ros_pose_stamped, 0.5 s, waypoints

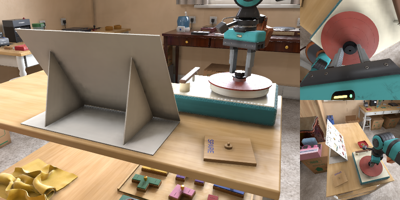R 601 11 124, 0 0 -100, 84 -55 0, 42. Camera 604 861 341, 30 -88 -36, -95 -32 -2
pose: {position: {x: 0.6007, y: 0.0108, z: 0.1238}, orientation: {x: 0.880, y: 0.476, z: 0.001, w: 0.000}}
gripper: {position: 0.0425}

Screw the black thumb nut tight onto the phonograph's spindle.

pose: {position: {x: 0.6007, y: 0.0115, z: 0.1236}, orientation: {x: 0.479, y: 0.878, z: 0.002, w: 0.001}}
